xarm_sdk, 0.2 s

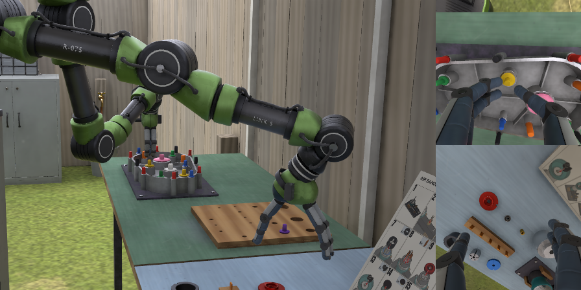R 706 -236 134, 0 -1 -100, 94 -34 0, 126, tips 0 -75 146, 12 74 147, -12 74 147. L 218 665 106, 1 -8 -100, -30 95 -8, 19, tips 0 18 144, 12 -18 146, -12 -18 146. Base. Camera 668 -1392 567, -10 97 -20, 99 11 3
right.set_servo_cartesian([706.3, -236.1, 133.8, -180.0, 0.4, 70.2])
right.set_gripper_position(850)
right.move_thumb(0.0, -74.9, 145.6)
right.move_index(11.5, 73.6, 146.7)
right.move_middle(-11.5, 73.6, 146.7)
left.set_servo_cartesian([217.7, 665.1, 105.7, -175.1, -0.7, -162.4])
left.set_gripper_position(127)
left.move_thumb(0.0, 18.1, 144.3)
left.move_index(11.5, -18.0, 146.0)
left.move_middle(-11.5, -17.8, 145.9)
base.move(0.0, 0.0, 0.0)

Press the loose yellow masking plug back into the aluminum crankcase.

right.set_servo_cartesian([706.2, -236.1, 133.9, -180.0, 0.4, 70.2])
left.set_servo_cartesian([217.6, 665.0, 105.5, -175.1, -0.7, -162.4])
left.set_gripper_position(154)
left.move_thumb(0.0, 20.8, 145.3)
left.move_index(11.5, -19.5, 146.6)
left.move_middle(-11.5, -19.3, 146.4)
